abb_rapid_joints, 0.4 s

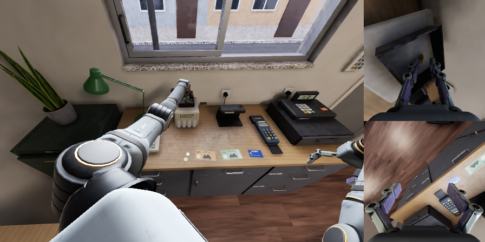R joints 55 0 60 0 -115 0, 641 -216 261, 0 0 -100, 0 100 0, 106. L joints 57 28 28 11 -53 -84, 715 560 181, 50 28 -82, 72 40 57, 26. Torso joints 887. Camera 116 57 743, 51 48 -71, 68 -73 0
T_ROB_R: MoveAbsJ [55.1,0.0,59.7,-0.1,-114.7,-0.1], vmax, fine, tool0;
T_ROB_R: g_MoveTo 105.9;
T_ROB_L: MoveAbsJ [56.6,27.9,28.5,11.3,-53.3,-84.0], vmax, fine, tool0;
T_ROB_L: g_MoveTo 26.0;
Set_torso [887.0];

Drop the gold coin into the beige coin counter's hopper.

T_ROB_R: MoveAbsJ [55.0,0.0,59.8,-0.1,-114.7,-0.1], vmax, fine, tool0;
T_ROB_R: g_MoveTo 106.0;
T_ROB_L: MoveAbsJ [51.6,28.9,38.4,12.7,-58.6,-82.1], vmax, fine, tool0;
